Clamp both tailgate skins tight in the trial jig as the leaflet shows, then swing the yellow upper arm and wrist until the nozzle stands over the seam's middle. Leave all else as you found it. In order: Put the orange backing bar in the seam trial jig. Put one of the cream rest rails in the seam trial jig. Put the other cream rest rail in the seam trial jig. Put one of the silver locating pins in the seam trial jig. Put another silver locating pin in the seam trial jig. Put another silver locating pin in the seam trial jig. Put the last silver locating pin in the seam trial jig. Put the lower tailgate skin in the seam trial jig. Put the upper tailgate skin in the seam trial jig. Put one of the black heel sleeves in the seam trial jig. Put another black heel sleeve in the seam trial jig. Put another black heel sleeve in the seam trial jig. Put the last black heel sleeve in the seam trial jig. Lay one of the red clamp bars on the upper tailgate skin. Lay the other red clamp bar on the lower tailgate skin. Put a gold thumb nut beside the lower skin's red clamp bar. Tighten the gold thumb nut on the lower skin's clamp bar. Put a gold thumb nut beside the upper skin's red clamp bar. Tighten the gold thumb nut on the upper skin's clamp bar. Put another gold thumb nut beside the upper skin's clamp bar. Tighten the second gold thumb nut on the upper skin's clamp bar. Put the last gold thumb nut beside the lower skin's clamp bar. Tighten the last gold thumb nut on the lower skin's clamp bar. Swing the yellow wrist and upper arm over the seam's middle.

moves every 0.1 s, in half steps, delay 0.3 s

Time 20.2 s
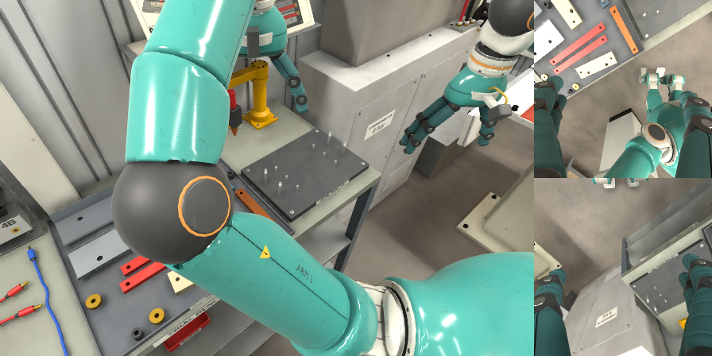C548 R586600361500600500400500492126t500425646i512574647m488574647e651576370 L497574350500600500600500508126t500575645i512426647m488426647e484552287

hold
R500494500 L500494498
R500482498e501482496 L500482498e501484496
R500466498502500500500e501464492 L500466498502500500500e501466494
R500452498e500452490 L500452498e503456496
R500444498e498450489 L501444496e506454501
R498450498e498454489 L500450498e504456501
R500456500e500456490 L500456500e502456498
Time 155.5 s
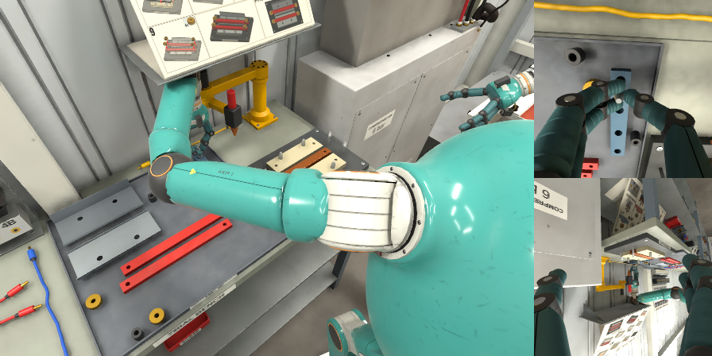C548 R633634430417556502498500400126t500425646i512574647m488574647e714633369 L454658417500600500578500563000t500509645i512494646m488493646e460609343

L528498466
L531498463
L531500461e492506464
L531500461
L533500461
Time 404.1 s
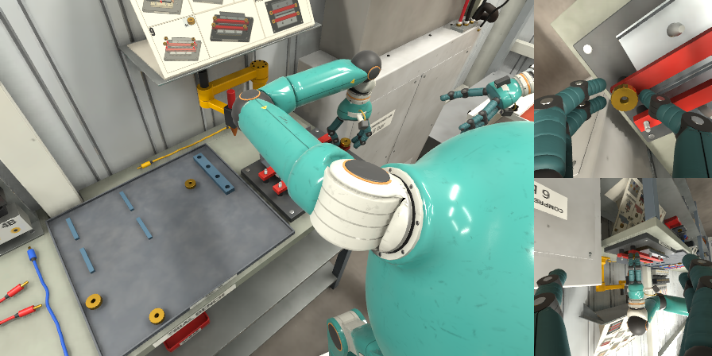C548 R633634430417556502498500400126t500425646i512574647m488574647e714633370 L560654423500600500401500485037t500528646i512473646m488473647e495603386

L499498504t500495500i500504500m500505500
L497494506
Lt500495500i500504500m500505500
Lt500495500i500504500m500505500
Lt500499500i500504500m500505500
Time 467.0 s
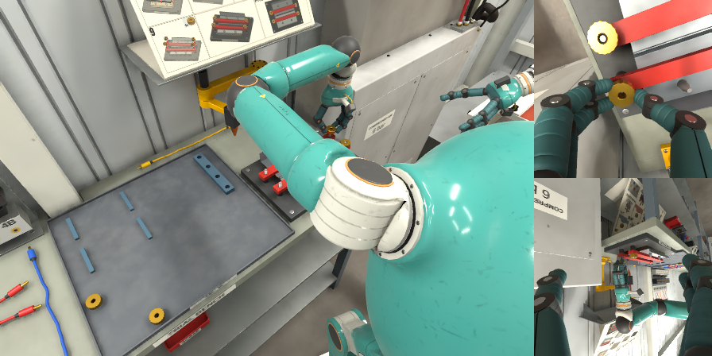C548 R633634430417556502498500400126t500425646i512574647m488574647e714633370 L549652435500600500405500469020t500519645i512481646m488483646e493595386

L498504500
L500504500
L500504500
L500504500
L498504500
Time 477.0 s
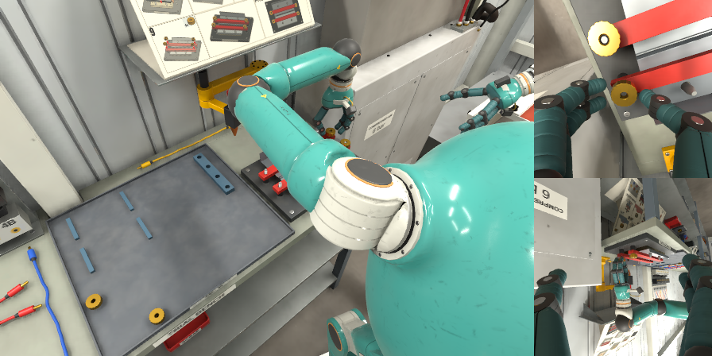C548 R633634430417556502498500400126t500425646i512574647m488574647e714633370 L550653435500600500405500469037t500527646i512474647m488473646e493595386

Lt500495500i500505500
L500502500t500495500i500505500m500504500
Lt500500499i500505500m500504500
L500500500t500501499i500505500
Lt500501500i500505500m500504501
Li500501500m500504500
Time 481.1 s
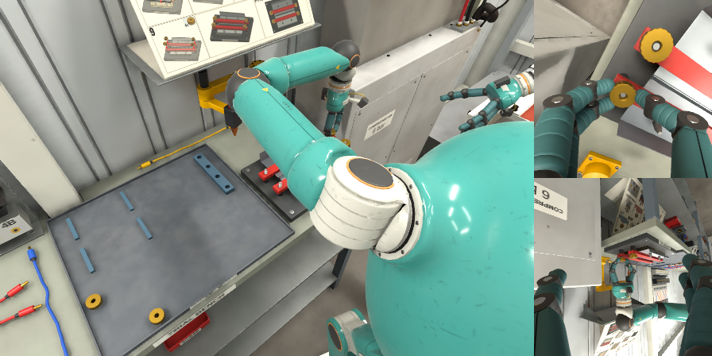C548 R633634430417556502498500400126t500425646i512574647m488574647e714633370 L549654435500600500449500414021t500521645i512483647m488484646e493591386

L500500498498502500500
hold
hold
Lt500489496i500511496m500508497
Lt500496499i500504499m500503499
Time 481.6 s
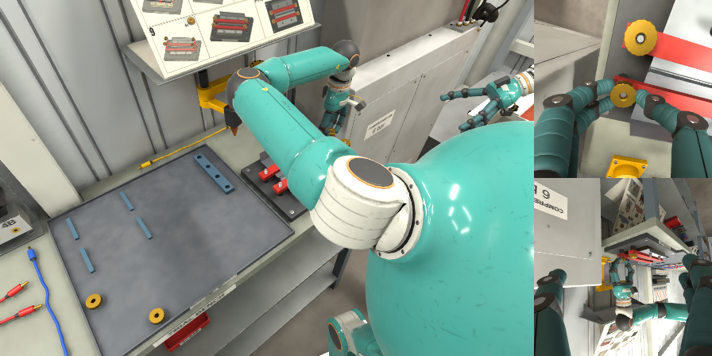C548 R633634430417556502498500400126t500425646i512574647m488574647e714633370 L550654435500600500437500422022t500522645i512482647m488483646e493591386

Lt500501500i500499500m500499500
Lt500502500i500498500m500498500
Lt500503500i500497500m500497500
Lt500504500i500496500m500496500
Lt500506500i500493500m500492500
Lt500503500m500492500
Lt500501500m500495500
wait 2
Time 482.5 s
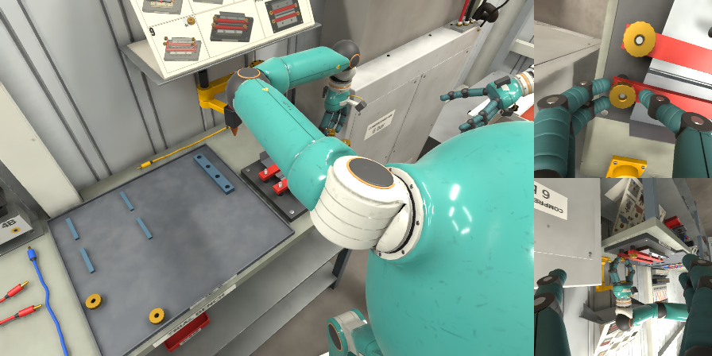C548 R633634430417556502498500400126t500425646i512574647m488574647e714633370 L550654434500600500437500422036t500528645i512474647m488474647e493591386

hold
L500500500500478500500
L500500500500454500500
L500498500500430500500
L500498500500410500500
L500500500500400500500
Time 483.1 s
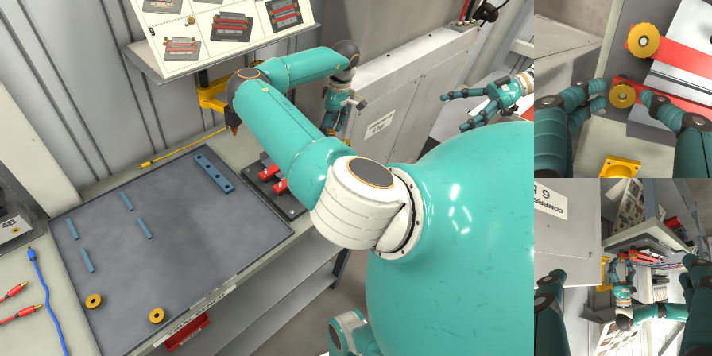C548 R633634430417556502498500400126t500425646i512574647m488574647e714633370 L550654434500600500457500410037t500527645i512473647m488473647e493591386

L502502500500400500500
L502500500500400500500
L500498500500398500500
L500498500500400502500
L500500500500400502500
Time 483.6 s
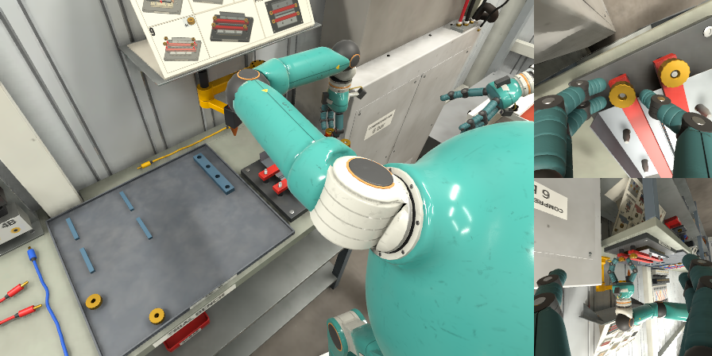C548 R633634430417556502498500400126t500425646i512574647m488574647e714633370 L550654434500600500538500408037t500527645i512473647m488473647e493592386

L500500502500398500500
L500500502500400500500
L500500500500400500500
L500500500500400500500
L500500500500398500500
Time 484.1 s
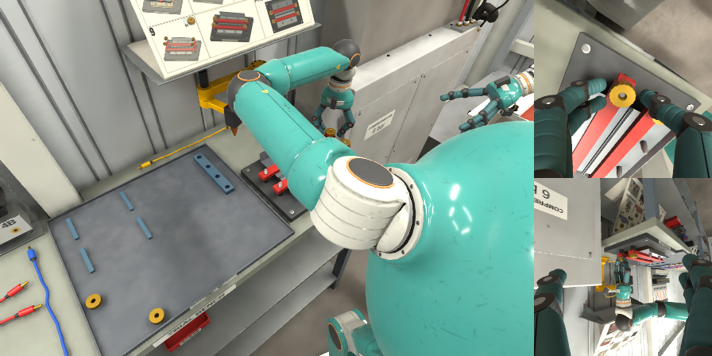C548 R633634430417556502498500400126t500425646i512574647m488574647e714633370 L550654434500600499599500487037t500527645i512473647m488473647e493592386

L500500502500398502500
L500500500500400502500e502496500
L500500500500400500500e498494500
L500498500500398500500
L500500498500398500500
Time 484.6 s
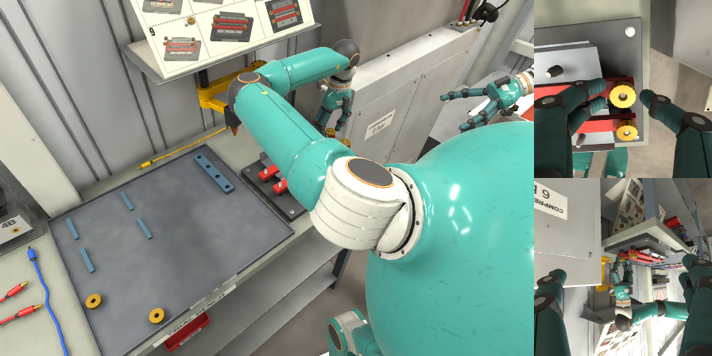C548 R633634430417556502498500400126t500425646i512574647m488574647e714633370 L550654434500600499575501566037t500527645i512473647m488473647e493593386

L500498500502400500500
L500502500500400500500
L500500500500400500500
L500500500500400500500
L500500498500400500500
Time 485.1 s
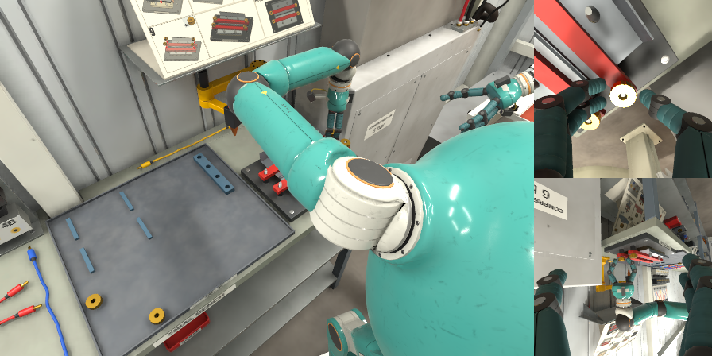C548 R633634430417556502498500400126t500425646i512574647m488574647e714633370 L550654434500600500490500599037t500527645i512473647m488473647e493593386

L500500498500398500500
L500500500500400500500
L500500500500400500500
L500498500500400500500
L502498500500402500500
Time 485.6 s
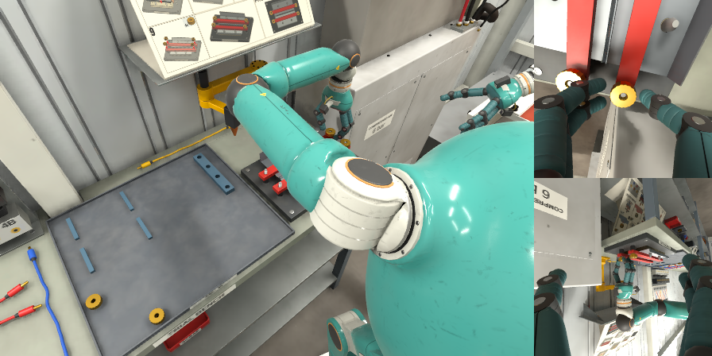C548 R633634430417556502498500400126t500425646i512574647m488574647e714633370 L550653434500600500413500549037t500527645i512473647m488473647e493594386

L502500500500420500500
L500500500500444500500
L498500500500470500500
L500500500500490498500
hold
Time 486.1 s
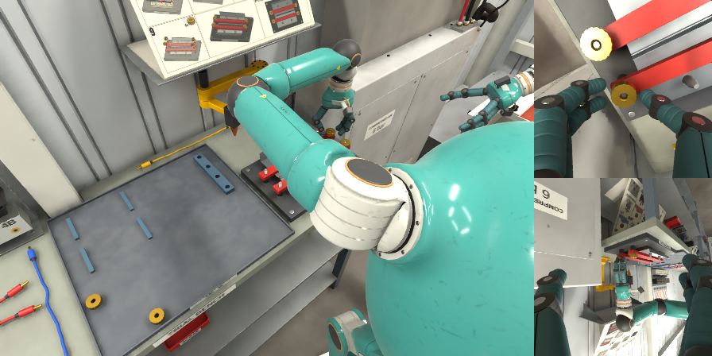C548 R633634430417556502498500400126t500425646i512574647m488574647e714633370 L550653435500600500404500473037t500527645i512473647m488473647e493595386

L500500500500500500500
Lt500497501i500505500m500504500
L500502500t500496501i500506500m500505500
L500506502t500495500i500506500m500505500
Lt500494500i500506500m500505500
Lt500494500i500506500m500505500
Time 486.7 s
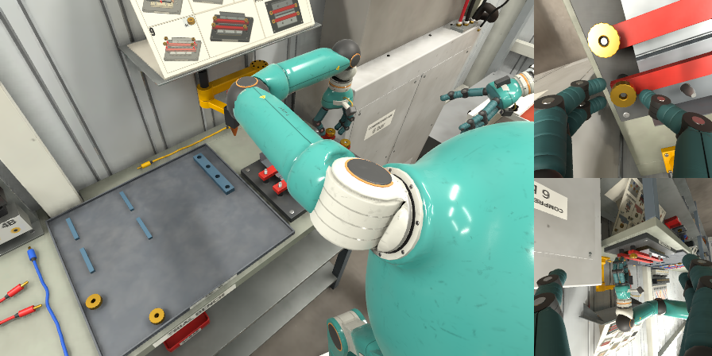C548 R633634430417556502498500400126t500425646i512574647m488574647e714633370 L550653435500600500405500469032t500525646i512476647m488476647e493595386

Lt500499500i500506500m500505500
Li500502499m500505500
Li500501499m500505500
Lt500493498i500505498m500502499
L498500500500504500500t500487496i500509498m500505498
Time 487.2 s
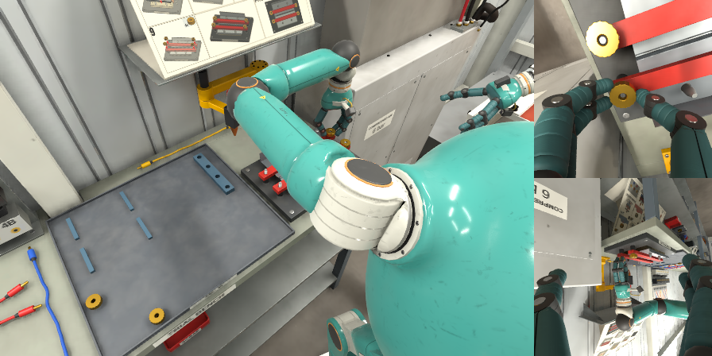C548 R633634430417556502498500400126t500425646i512574647m488574647e714633370 L550654435500600500405500469024t500523646i512482648m488482647e493596386

L498500500500522500500t500484495i500511497m500507497
L500500500500544500500m500508497
L502500500500570500500t500487495i500511496
L502500502500588500500
L500500502500598500500
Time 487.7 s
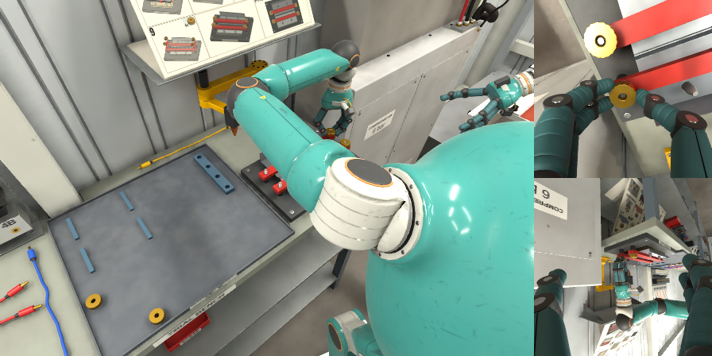C548 R633634430417556502498500400126t500425646i512574647m488574647e714633370 L550654435500600500402500480021t500521646i512483647m488483647e493596386

L500500500500602500500
L500500500500600500500t500485495i500512496m500509497
L500500500500602500500t500487496i500511497m500508497
L500500500500600500500
L500500500502600500500
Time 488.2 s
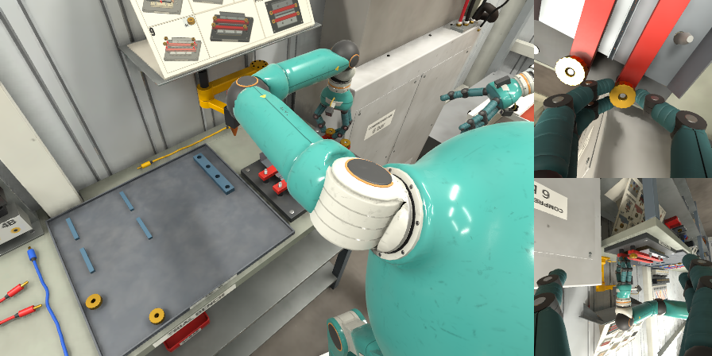C548 R633634430417556502498500400126t500425646i512574647m488574647e714633370 L550654435501600500421501561021t500521646i512483647m488483647e493595386

L500500500502600500500i500511496e500490500
L500502500500602500500e502490500
L500502500500602500500
L500500500500602500500
L500500500500600500500
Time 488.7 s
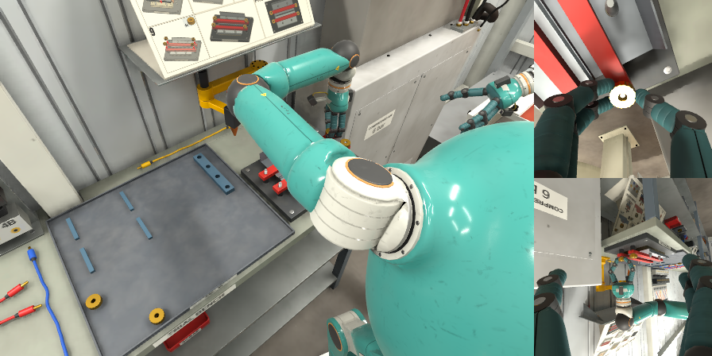C548 R633634430417556502498500400126t500425646i512574647m488574647e714633370 L550654434500600500503500600021t500521646i512483647m488483647e493593386

L500502500500600500500
L500502500500602500500
L500502500500600500500
L500502500500602500500
L500500500500602500500m500509497
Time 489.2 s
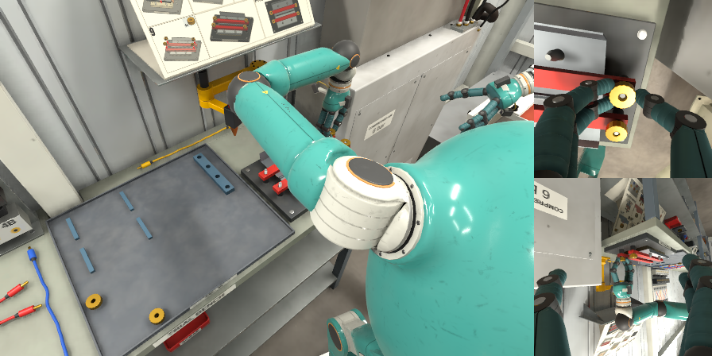C548 R633634430417556502498500400126t500425646i512574647m488574647e714633370 L550654434500600500588500547021t500521646i512483647m488483646e493592386

L500502502500602500500t500485494i500513495m500510496
L502502502500600500500t500487495i500511496m500509497
L502502500500600500500
L502502500500602500500t500485494i500512496m500510496
L502502500500602500500t500483494i500514496m500512496
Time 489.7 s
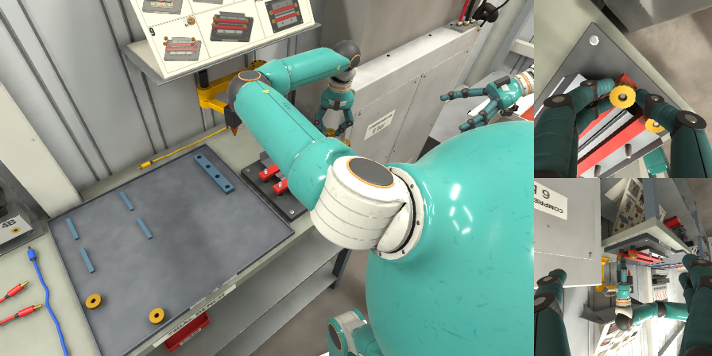C548 R633634430417556502498500400126t500425646i512574647m488574647e714633370 L550654434499600500593500464021t500521646i512483647m488483646e494592386

L500502502500602498500i500514495
L500502502500600498500
L500502502500600500500
L502500500500602500500
L502500500500596500500
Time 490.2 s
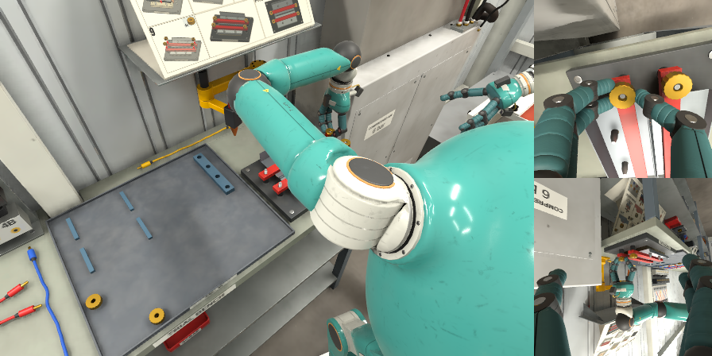C548 R633634430417556502498500400126t500425646i512574647m488574647e714633370 L550654434500600500525500403020t500521646i512483647m488483646e493592386

L500500502500580500500
L500500502500556500500
L500500502500532500500
hold
hold
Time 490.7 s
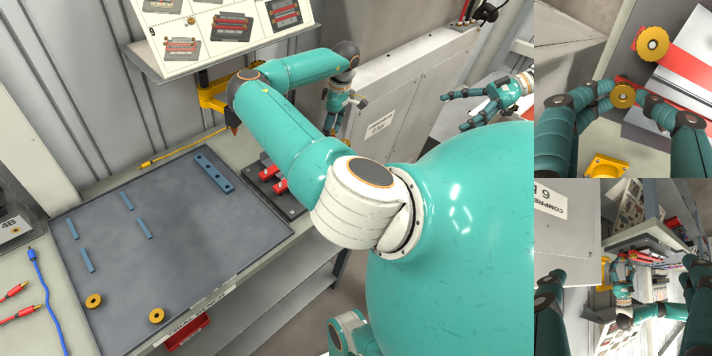C548 R633634430417556502498500400126t500425646i512574647m488574647e714633370 L550654435500600500444500417020t500521646i512483647m488483646e493591386

hold
Lt500491497i500507498m500506498
Lt500499500i500501500m500501500
Lt500502500i500498500m500498500
Lt500502500i500497500m500497500
Lt500503500i500496500m500496500
Lt500506500i500491500m500492500
Lt500505499i500493499
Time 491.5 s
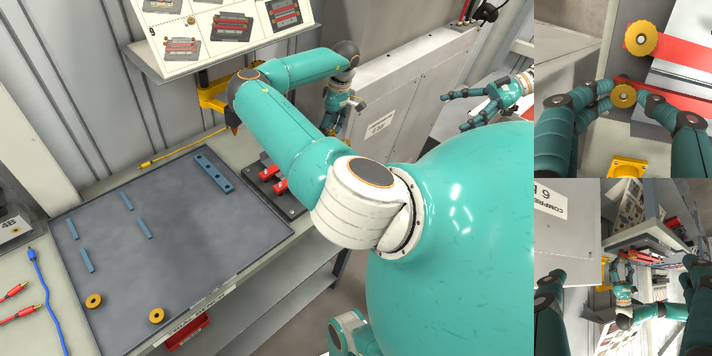C548 R633634430417556502498500400126t500425646i512574647m488574647e714633370 L550654435500600500437500422025t500524646i512481647m488482646e493591386

Lt500502499
hold
Lt500499500
hold
hold
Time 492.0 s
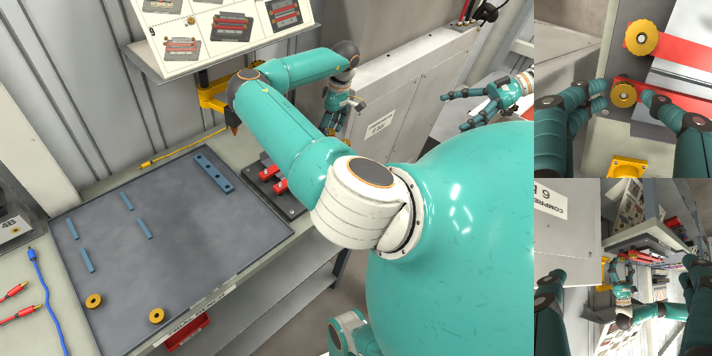C548 R633634430417556502498500400126t500425646i512574647m488574647e714633370 L550654435500600501437500422037t500528645i512473646m488474647e493591386

L500500500500478500500
L500500500500454500500
L500500498500430500500
L500500498500410500500
L500500500500402500500e502496502
L502500500500400500500e502496502
L502500500500400500500e502500500
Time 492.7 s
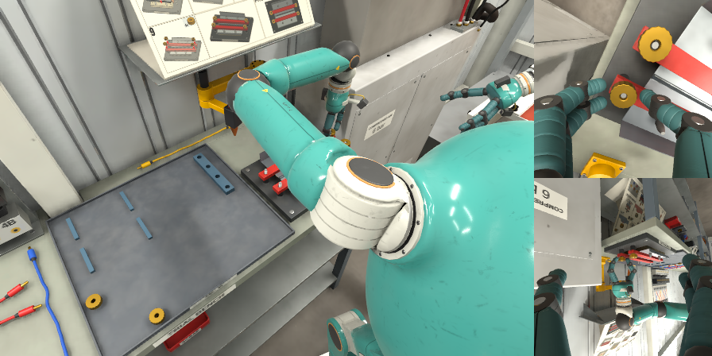C548 R633634430417556502498500400126t500425646i512574647m488574647e714633370 L550654434500600500473500404037t500528646i512473646m488474647e493592386

L500500500500400500500e502502500
L500500500500398500500e500502500
L500502498500398500500e500504500
L502500500500400498500
L500500500500400498500
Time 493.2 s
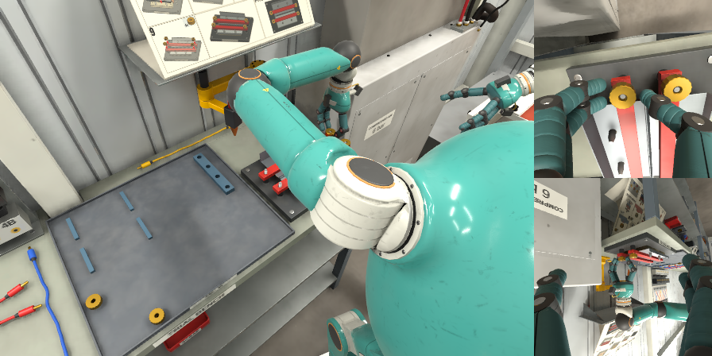C548 R633634430417556502498500400126t500425646i512574647m488574647e714633370 L550655434500600500570500428037t500528646i512473646m488474647e493592386

L500500500500400500500
L500498502500400500500
L500500500500400500500
L498500498500400500500
L498500498500400500500
